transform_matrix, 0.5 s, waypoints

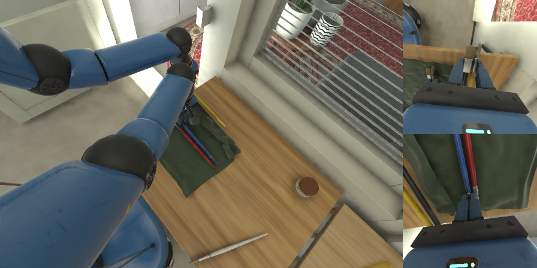R 521 89 34, 0 0 -100, -100 0 0, 7. L 610 174 59, 14 -1 -99, 99 0 14, 30. Base. Camera 293 -200 679, 35 27 -90, 76 -65 9
right matrix: -0.004 -1.000 -0.002 0.521 -1.000 0.004 0.001 0.089 -0.001 0.002 -1.000 0.034; gripper: 0.007
left matrix: 0.003 0.990 0.140 0.610 1.000 -0.002 -0.007 0.174 -0.006 0.140 -0.990 0.059; gripper: 0.030
base: 0.000 0.000 0.000

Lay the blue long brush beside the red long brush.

right matrix: -0.007 -1.000 -0.002 0.518 -1.000 0.007 0.001 0.088 -0.001 0.002 -1.000 0.029; gripper: 0.000
left matrix: 0.003 0.990 0.140 0.610 1.000 -0.002 -0.007 0.174 -0.007 0.140 -0.990 0.060; gripper: 0.021
